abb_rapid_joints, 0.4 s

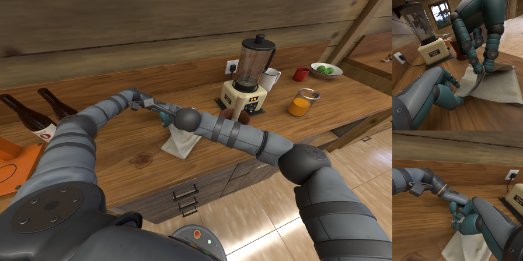R joints 81 -13 -88 80 -138 54 -86, 402 302 106, -11 52 -84, 94 34 9, 0, tips 15 38 126, 17 53 126, 6 45 63, -10 43 56, -22 42 51. L joints 61 61 -70 53 139 -74 -71, 471 312 23, -11 -41 -91, -62 74 -26, 11, tips 15 -28 125, 15 -66 126, 6 -43 74, -10 -40 67, -21 -39 60. Torso joints 731. Camera 126 37 489, 59 28 -76, 43 -90 0
T_ROB_R: MoveAbsJ [80.6,-12.7,-88.3,79.7,-137.6,54.2,-86.1], vmax, fine, tool0;
T_ROB_R: g_MoveTo 0.0;
T_ROB_R: Set_thumb [15.5,38.0,125.6];
T_ROB_R: Set_index [17.3,52.9,126.1];
T_ROB_R: Set_middle [6.3,44.8,62.8];
T_ROB_R: Set_ring [-9.9,43.1,55.8];
T_ROB_R: Set_little [-21.8,41.7,50.9];
T_ROB_L: MoveAbsJ [61.4,61.0,-69.6,53.0,139.2,-74.3,-70.5], vmax, fine, tool0;
T_ROB_L: g_MoveTo 11.4;
T_ROB_L: Set_thumb [15.1,-28.1,124.6];
T_ROB_L: Set_index [14.8,-65.9,125.8];
T_ROB_L: Set_middle [6.4,-43.3,74.3];
T_ROB_L: Set_ring [-9.8,-40.3,66.6];
T_ROB_L: Set_little [-21.3,-39.2,59.9];
Set_torso [731.4];

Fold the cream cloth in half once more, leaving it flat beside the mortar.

T_ROB_R: MoveAbsJ [80.7,-12.7,-88.3,79.6,-137.6,54.2,-86.1], vmax, fine, tool0;
T_ROB_R: Set_thumb [16.5,54.3,119.9];
T_ROB_R: Set_index [19.1,37.9,120.5];
T_ROB_R: Set_middle [6.3,44.6,62.5];
T_ROB_R: Set_ring [-10.0,43.3,55.7];
T_ROB_R: Set_little [-21.4,41.7,50.8];
T_ROB_L: MoveAbsJ [61.2,61.0,-69.5,52.7,139.3,-74.5,-70.8], vmax, fine, tool0;
T_ROB_L: g_MoveTo 5.9;
T_ROB_L: Set_thumb [15.2,-33.9,124.6];
T_ROB_L: Set_index [15.8,-58.9,125.8];
T_ROB_L: Set_middle [6.3,-43.4,74.0];
T_ROB_L: Set_ring [-9.8,-40.3,66.7];
T_ROB_L: Set_little [-21.4,-39.3,59.6];
